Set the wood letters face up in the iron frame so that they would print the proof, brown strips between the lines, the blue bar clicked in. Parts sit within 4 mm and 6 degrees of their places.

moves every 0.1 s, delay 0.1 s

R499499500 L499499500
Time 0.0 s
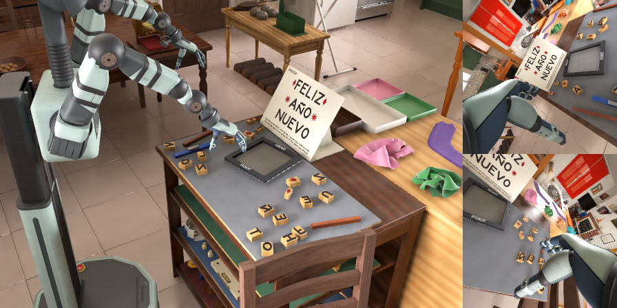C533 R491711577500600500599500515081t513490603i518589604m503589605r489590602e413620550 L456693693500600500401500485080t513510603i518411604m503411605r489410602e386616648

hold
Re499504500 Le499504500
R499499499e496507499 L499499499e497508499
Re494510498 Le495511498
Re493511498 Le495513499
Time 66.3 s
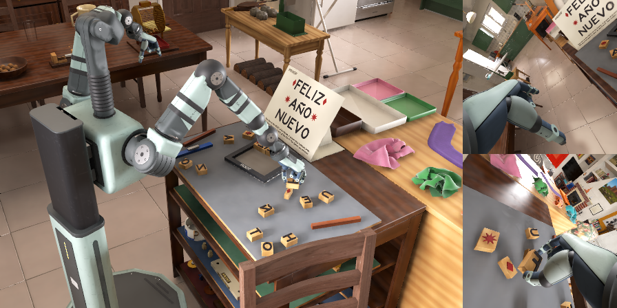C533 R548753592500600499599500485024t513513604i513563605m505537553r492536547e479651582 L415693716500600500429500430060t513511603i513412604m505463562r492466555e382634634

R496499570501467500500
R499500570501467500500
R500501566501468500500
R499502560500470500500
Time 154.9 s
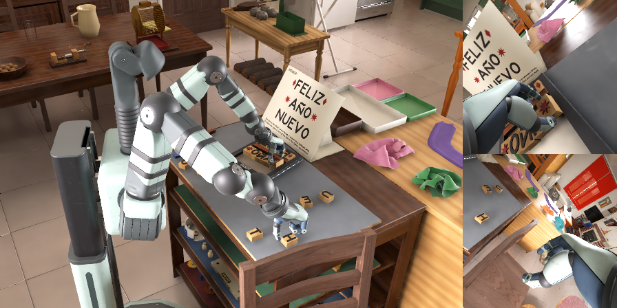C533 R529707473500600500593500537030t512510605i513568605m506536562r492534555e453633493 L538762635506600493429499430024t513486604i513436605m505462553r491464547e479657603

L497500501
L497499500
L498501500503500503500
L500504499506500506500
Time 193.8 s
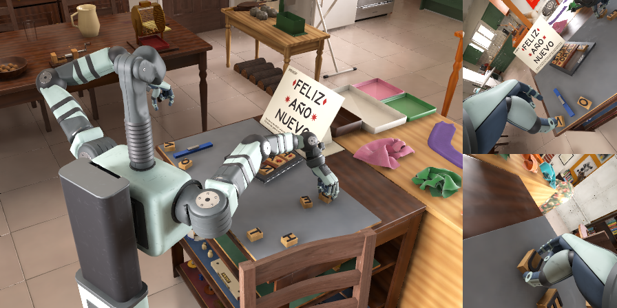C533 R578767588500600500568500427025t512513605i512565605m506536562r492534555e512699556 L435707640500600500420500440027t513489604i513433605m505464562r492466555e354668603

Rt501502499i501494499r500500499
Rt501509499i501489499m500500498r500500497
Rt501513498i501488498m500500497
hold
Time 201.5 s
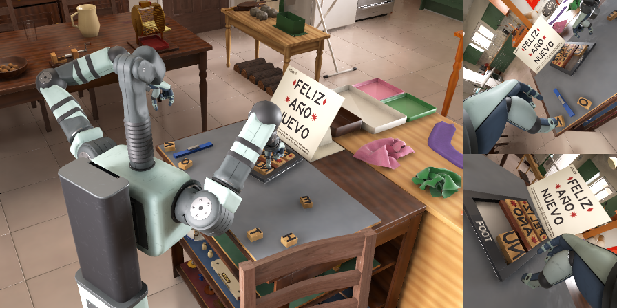C533 R535753615500600501544499590032t512509604i512570605m506537562r492534555e519661535 L435707639500600500420500440027t513489604i513433605m505464562r492466555e354668603

R542497445500467501500
R540500449499469500500t500498500i500502500
R535506454499472500500t500498500e526515467
R525513465500479500500
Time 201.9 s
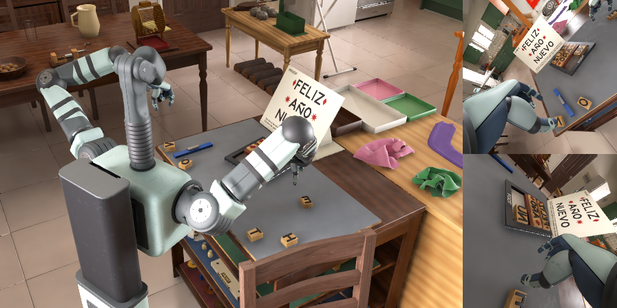C533 R550752594499600501504499600034t512507604i512572606m506537562r492534555e535661513 L435707640500600499420500440027t513489604i513433605m505464562r492466555e354668603

R516517477500486500500
R508516489
R503513497
R501507499
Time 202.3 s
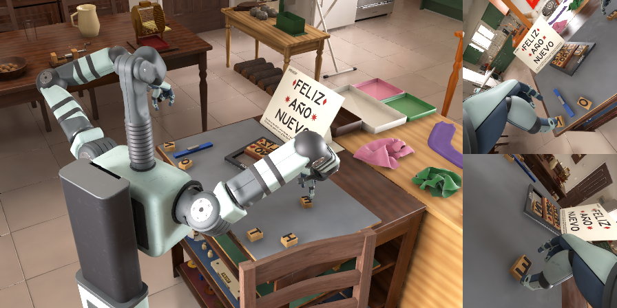C533 R559758581499600501476499597036t512506604i512573606m506537562r492534555e542668507 L435707639500600500420500440027t513489604i513433605m505464562r492466555e354668603

R500502500
hold
hold
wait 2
R500508500500499499500
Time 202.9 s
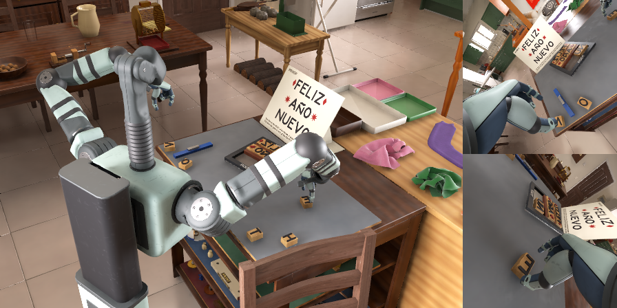C533 R560761582500600500476500597036t512506604i512573606m506537562r492534555e542669508 L435707640500600500420500440027t513489604i513433605m505464562r492466555e354668603

R499515501
R499517500
R499512500500500500500
R499507499
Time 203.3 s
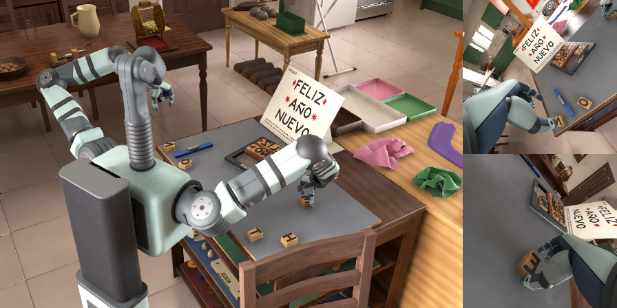C533 R560766582500600500475500597036t512506604i512573606m506537562r492534555e543672510 L435707640500600500420500440027t513489604i513433605m505464562r492466555e354668603

hold
hold
Rt500502500i500499500
Rt500505500i500496500
Rt500509500i500492500
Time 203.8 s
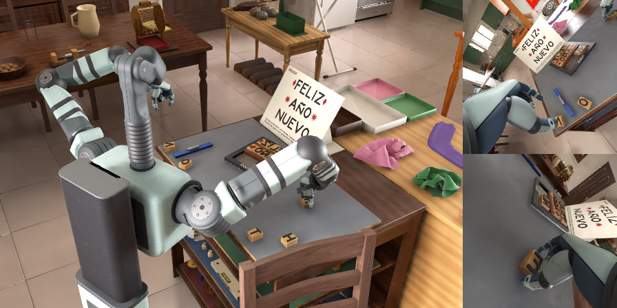C533 R559767582500600500476500597035t512507604i512572605m506537562r492534555e543673511 L435707640500600500420500440027t513489604i513433605m505464562r492466555e354668603

Rt500510500i500490500
Rt500502500i500497500
Rt501506499i501494499m500500499r500500499
Rt501511498i501489498m500500497r500500497
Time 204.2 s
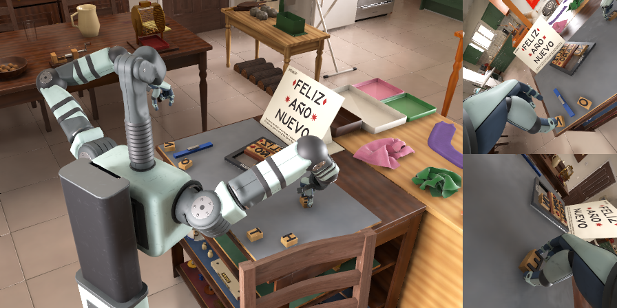C533 R559767582500600500476500597026t512513605i512566606m506537562r492534555e543673511 L435707640500600500420500440027t513489604i513433605m505464562r492466555e354668603

Rt501513498i501488498
Rt501514498i501487498m500500497
Rm500500497r500500498
Rr500500498
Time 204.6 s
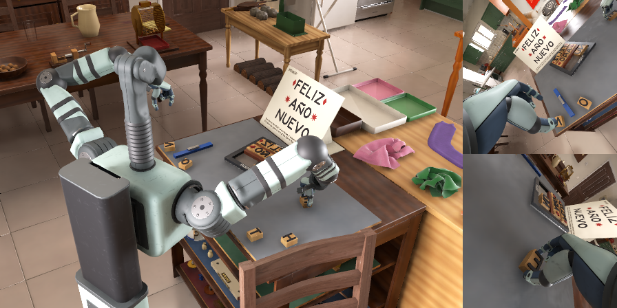C533 R559767582500600500476500597023t513515604i512564605m506537558r492534552e543673511 L435707640500600500420500440027t513489604i513433605m505464562r492466555e354668603

Rm500500497r500500498
hold
R499497499m500500498r500500498
R500488499m500500498
R500478501
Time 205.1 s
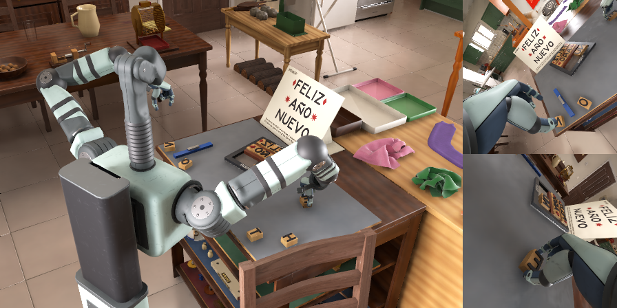C533 R559767582500600500476500597023t513515604i512564605m506537555r492534550e543673511 L435707640500600500420500440027t513489604i513433605m505464562r492466555e354668603

R497472506500503500500m500501498r500501499
R491474512500507500500
R481479524500513500500
R472484534500519500500t500513498r500501499
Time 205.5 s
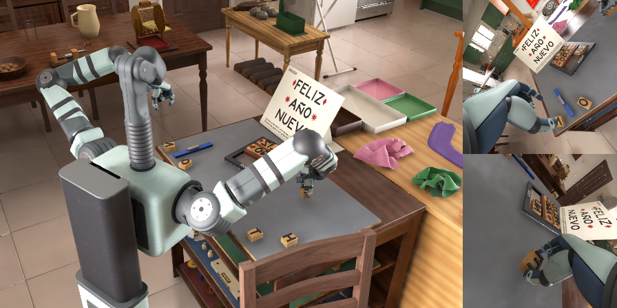C533 R558757585500600500480500598024t513515604i512564605m506538553r492535548e540667510 L435707639500600500420500440027t513489604i513433605m505464562r492466555e354668603

R464489542500524500500
R459493545500527500500
R457497549500528500500
R458499552500528500500e461507552
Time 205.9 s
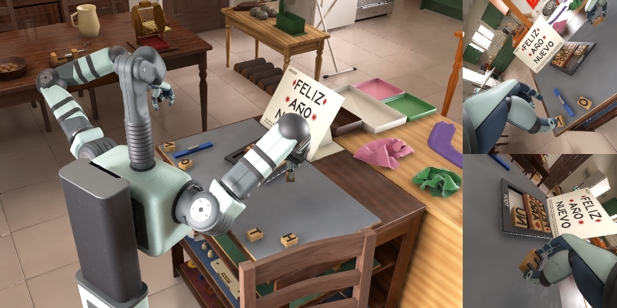C533 R545753602500600499513501599024t512515604i512564605m506538552r492536547e530661522 L435707640500600500420500440027t513489604i513433605m505464562r492466555e354668603

R460500552501528500500
R460500550501528500500
R463500546501526499500
R468501539500522499500
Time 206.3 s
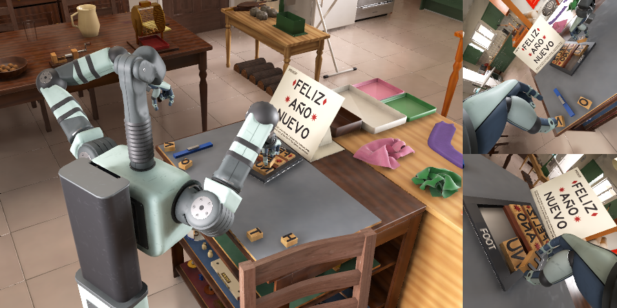C533 R529753622500600500547501588024t512515604i512564605m506538552r492536547e512665543 L435707640500600500420500440027t513489604i513433605m505464562r492466555e354668603

R477503527500516500500
R485505517501510500500
R494506507501505500500e492520511
R498507501e501514505
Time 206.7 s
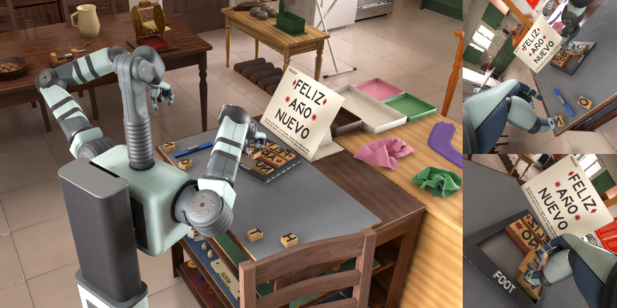C533 R517754638500600500571500570024t512515604i512564605m506538552r492536547e496677556 L435707640500600500420500440027t513489604i513433605m505464562r492466555e354668603

R501506499
R500505499
R499503500
hold
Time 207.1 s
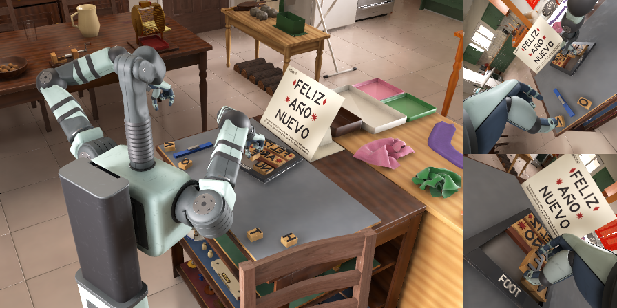C533 R516757638500600500572500569024t512515604i512564605m506538552r492536547e497680557 L435707640500600500420500440027t513489604i513433605m505464562r492466555e354668603

R500500499
R500500499
hold
hold
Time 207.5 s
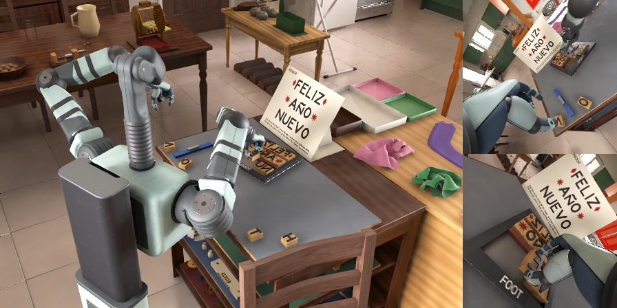C533 R516758639500600500572500570024t512515604i512564605m506538552r492536547e496681558 L435707640500600500420500440027t513489604i513433605m505464562r492466555e354668603

hold
R499508497501500500500
R498516496501500501500
R499517497
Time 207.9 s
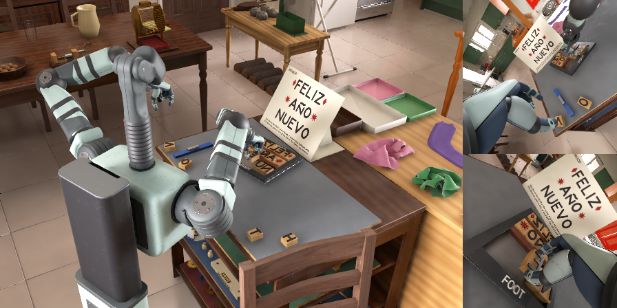C533 R516760639500600500572500570024t512515604i512564605m506538552r492536547e496681558 L435707640500600500420500440027t513489604i513433605m505464562r492466555e354668603

R501512499
R502507497
R504502494
R503502494
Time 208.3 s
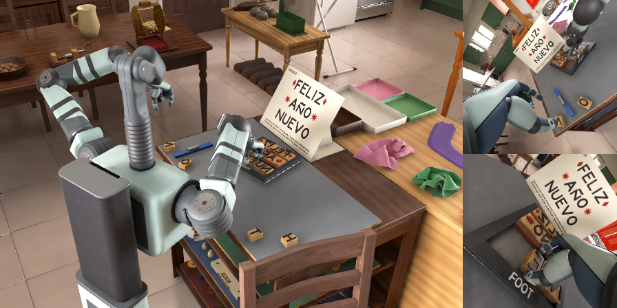C533 R516765638499600500572500570024t512515604i512564605m506538552r492536547e497685558 L435707640500600500420500440027t513489604i513433605m505464562r492466555e354668603

R501504496
R501503498
hold
hold
hold
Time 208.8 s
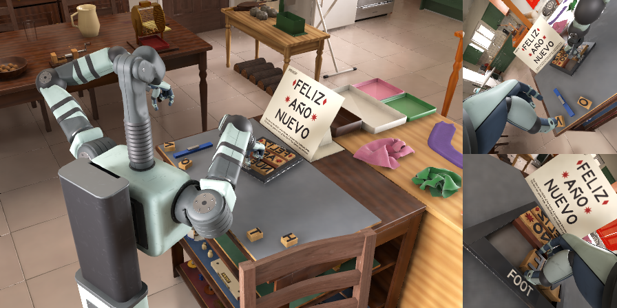C533 R517766637499600501572500570024t512515604i512565605m506538552r492536547e498684558 L435707640500600500420500440027t513489604i513433605m505464562r492466555e354668603

Rt501506499i501493499
Rt499500500i500500501
Rt500499500i500501500
hold
Rt500498500i500500499
hold
R499498498t500496500i500501500 L500500499501499500500
R499492499 L500501500501497500500
R499486500t499495500 L500504501500493500500t500501500i500499500e504502505
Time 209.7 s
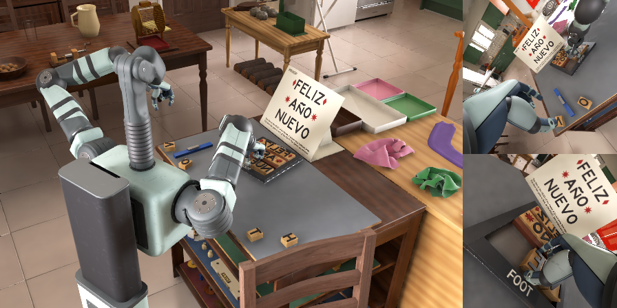C533 R517766637499600501572500570026t513515604i512568605m506538552r492536547e498684558 L435707640500600500421500439027t513489604i513433605m505464562r492466555e354668603

R499483499m500499502r500500501 L500508503500488500500e506504509
R500482496t500499500i500499500m500499505r500499504 L500511506500483500500e509501508
R503480492500499500500m500498506r500499504 L500513508500478500500t500501500i500499500e512494505
R508481484500498500500m500499506r500499505 L500516509500473500500t500501500i500499500e518488504
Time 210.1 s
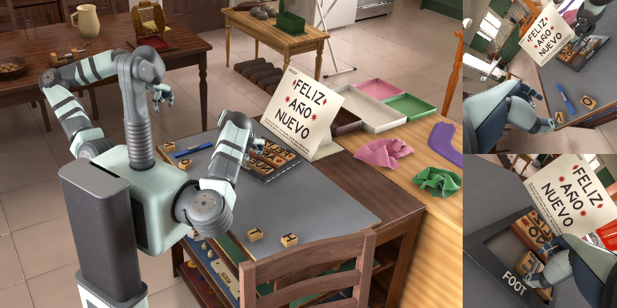C533 R516761638499600500572500570030t512511604i512568605m506538553r492536548e498680557 L435710641500600500429500430028t513489604i513432605m505464562r492466555e356668605

R512483475500497500500t500501500m500500505r500499504 L500518510500468500500e526483505
R517484464500496500500r500499504 L500521511500464500500t500501500i500499500e534477503
R521481454500494500500 L499523512501463501500t500501500e543468497
R523475446500493500500 L498525513501462500500t500502500i500499500e553465492
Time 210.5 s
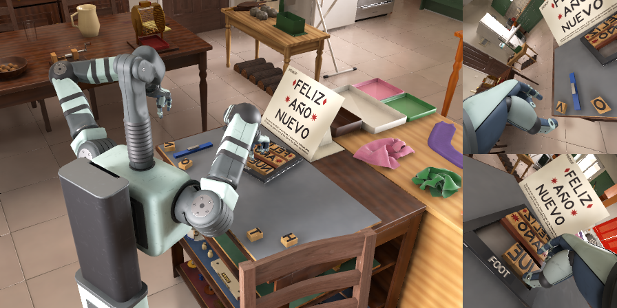C533 R521753628500600501569500573028t512511604i512568605m506536561r492534554e506669549 L435718647500600499471499404030t513490604i513431605m505464562r492466555e366661607

R524470442500493500500 L498526512501461500500i500499500e561472493
R523466441500492500500 L498526512501461500500i500499500e565484498
R523463441499492500500 L499527513500462500500i500499500e566495502
R524461441499493500500 L499527516500461499500t500501500i500499500e565505505
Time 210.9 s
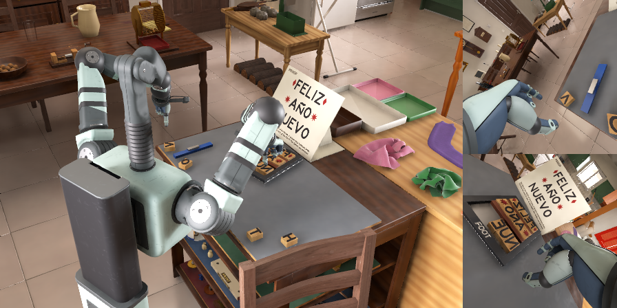C533 R530743608500600501562499578028t512511604i512568605m506537562r492534556e518653526 L434728652499600500519500402032t512491604i513430605m505464562r492466555e390650604

R525462442499493500500m499500501 L499527517501461500500i500499500e561515507
R525462441499492500500 L500526517501462500500t500501500i500499500e558524508
R524463441499492500500 L501524515501462500500i500499500e552531509
R522466443499493500500e515516429 L500523514500463500500t500501500i500499500e548536508
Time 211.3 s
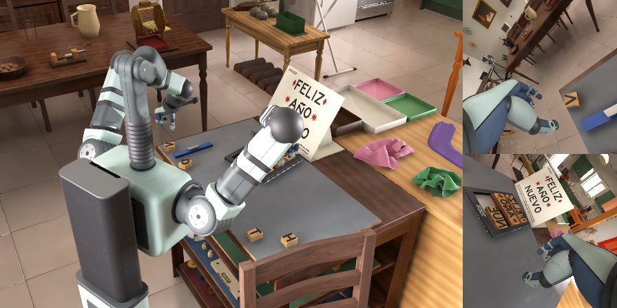C533 R540726583500600501553499585028t512511604i512568605m505537562r492534556e525646494 L434740659499600500569500428033t512492604i513429605m505464562r492466555e415655606

R521469445499493500500e523532436 L498522514500463500500i500499500e545542508
R520474452499494500500e526542451 L498519513500466500500t500501500i500499500e539544506
R517479461498495500500e522540468 L499514511501470500500i500499500e532544505
R512484471498497500500e515529482 L499510509501476500500t500502500i500499500
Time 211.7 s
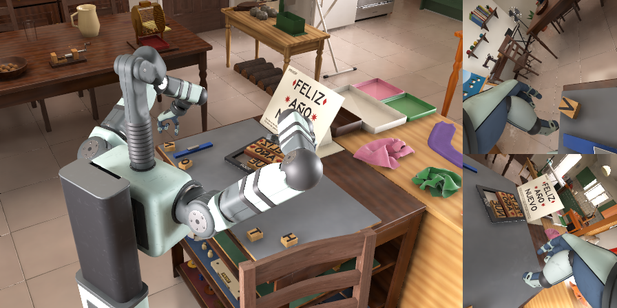C533 R550712558500600502542498591028t512511604i512568605m505537563r492534556e533658466 L434751666499600499598500481034t512493604i513428605m505464562r492466555e434671609

R506488480499498500500e508518491 L497509507500481499500
R502493488499499500500e504508496 L497510505500486499500
Re502502501 L498510503500491500500
L499511500500495500500
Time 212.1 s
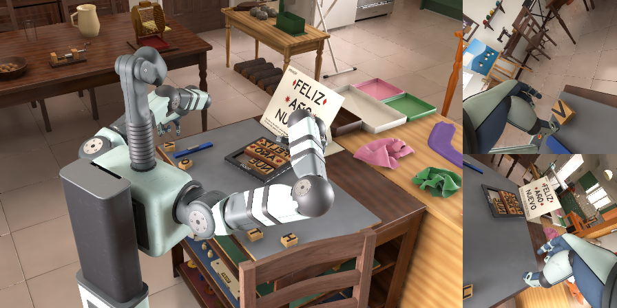C533 R553707549500600501539499592028t512511604i512568605m505537563r492534556e537667460 L434755670500600500599500510036t512495604i513427605m505464562r492466555e441687611

L499512499
R499499499 L498510499
L498506499
hold
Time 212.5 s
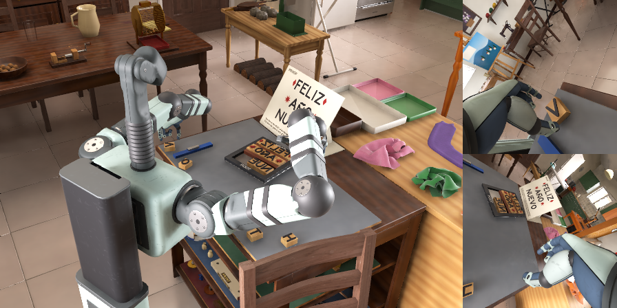C533 R553707548500600500539500592028t512511604i512568605m505537563r492534556e537668460 L434760670500600500599500515036t512495604i513427605m505464562r492466555e442692612

L498500498
hold
hold
hold
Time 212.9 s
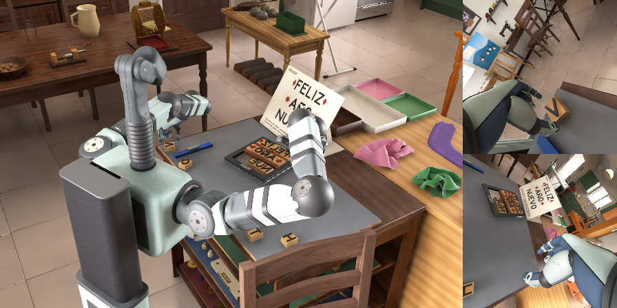C533 R553707548500600500539500592028t512511604i512568605m505537563r492534556e537668460 L434760670500600500599500515036t512495604i513427605m505464562r492466555e442692612

hold
R498499500
R497499501 L497500500
L496500500
hold
L498500499
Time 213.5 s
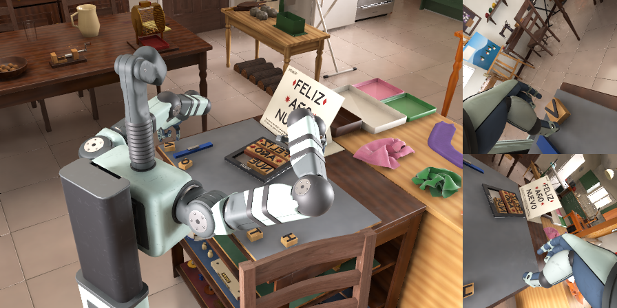C533 R553707549500600500539500592028t512511604i512568605m505537563r492534556e537667460 L433761670500600500599500515036t512495604i513427605m505464562r492466555e441692612

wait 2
L498507499
L498515499
L498517500
L498513500
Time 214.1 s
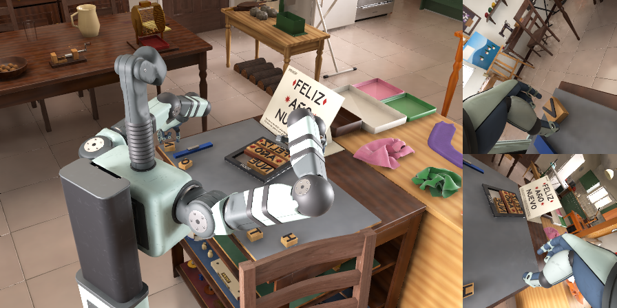C533 R553707549500600500539500592028t512511604i512568605m505537563r492534556e537667460 L433764670500600500599500515036t512495604i513427605m505464562r492466555e441694613

L498507500
hold
L499500499
Lt500499500i500501500
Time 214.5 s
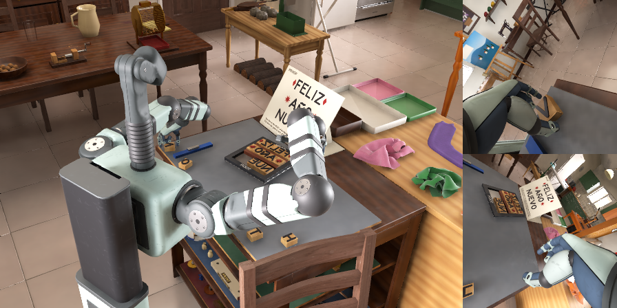C533 R553707549500600500539500592028t512511604i512568605m505537563r492534556e537667460 L433767670500600500599500515036t512495604i513427605m505464562r492466555e441696613

Lt500495500i500505500
Lt500492500i500508500
Lt500490500i500510500
Lt500497500i500503500
Lt501494499i501506499m500500499r500500499
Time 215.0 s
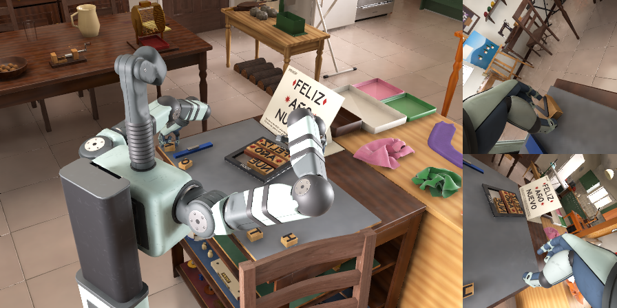C533 R553707549500600500539500592028t512511604i512568605m505537563r492534556e537667460 L433767670500600500599500515026t512488604i512435605m505464562r492466555e441697613

Lt501489498i501511498m500500497r500500497
Lt501488498i501512498
Lt501487498i501513498m500500497
Lm500500497r500500498
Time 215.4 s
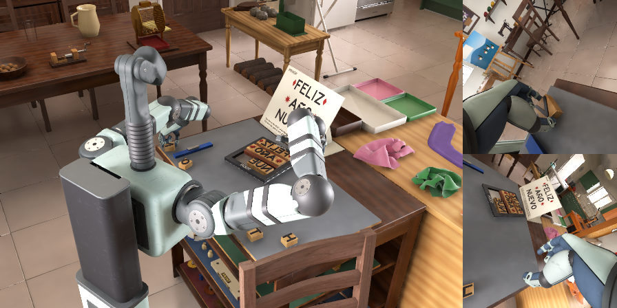C533 R553707549500600500539500592028t512511604i512568605m505537563r492534556e537667460 L433767670500600500599500515023t513486604i513436605m505464560r492466553e441697613

Lr500500498
Lm500500497r500500498
hold
L498498499m500500497r500499498
